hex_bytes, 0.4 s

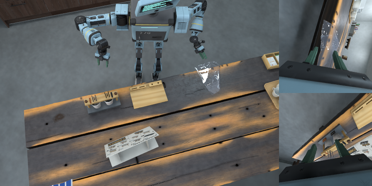R -303 1672 988, -9 94 -32, 96 0 -27, 61. L 636 1930 1220, 55 52 -66, 20 -85 -49, 50. Base. Camera 2741, 0 92 40, 100 0 0

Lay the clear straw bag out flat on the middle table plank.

8008008008008008007167C96759147FE8098168BD800800800
